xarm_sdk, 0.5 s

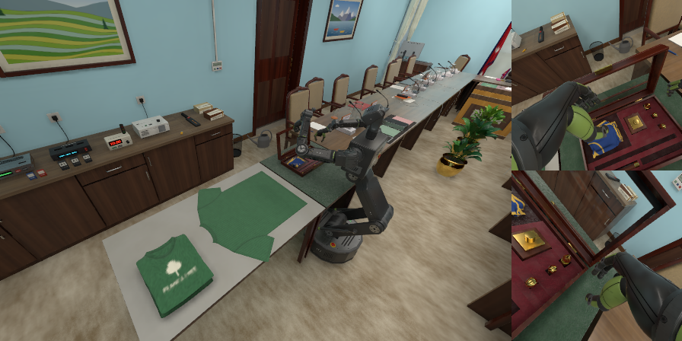R 500 -302 112, 0 0 -100, 97 25 0, 40, tips 15 20 125, 24 74 126, 7 74 125, -10 40 66, -21 39 60. L 539 4 311, -18 -33 -93, -98 8 16, 48, tips 15 -15 124, 21 -78 125, 4 -79 125, -12 -79 122, -27 -81 110. Base. Camera -265 1481 1147, 52 -59 -62, -73 -68 4
right.set_servo_cartesian([499.7, -301.7, 112.1, -179.8, 0.0, 104.7])
right.set_gripper_position(350)
right.move_thumb(15.1, 19.9, 124.7)
right.move_index(24.0, 74.4, 125.6)
right.move_middle(6.6, 74.5, 125.0)
right.move_ring(-9.7, 40.3, 66.1)
right.move_little(-21.1, 39.1, 59.5)
left.set_servo_cartesian([539.0, 4.4, 311.3, 170.3, -19.9, -91.4])
left.set_gripper_position(425)
left.move_thumb(15.0, -15.4, 124.5)
left.move_index(21.2, -77.8, 125.3)
left.move_middle(4.2, -79.1, 125.3)
left.move_ring(-12.3, -79.2, 121.7)
left.move_little(-27.3, -81.3, 109.5)
base.move(0.0, 0.0, 0.0)

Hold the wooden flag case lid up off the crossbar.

right.set_servo_cartesian([499.7, -301.6, 112.1, -179.9, 0.0, 104.7])
right.set_gripper_position(353)
right.move_index(23.5, 74.8, 125.6)
right.move_middle(6.6, 74.3, 125.0)
right.move_ring(-9.7, 40.4, 66.1)
right.move_little(-20.8, 39.0, 59.5)
left.set_servo_cartesian([612.6, -27.2, 331.1, 169.7, -26.2, -90.4])
left.set_gripper_position(427)
left.move_thumb(14.8, -15.0, 124.4)
left.move_index(21.2, -77.9, 125.2)
left.move_middle(4.2, -78.8, 125.3)
left.move_ring(-12.3, -78.8, 121.7)
left.move_little(-27.2, -81.2, 109.5)
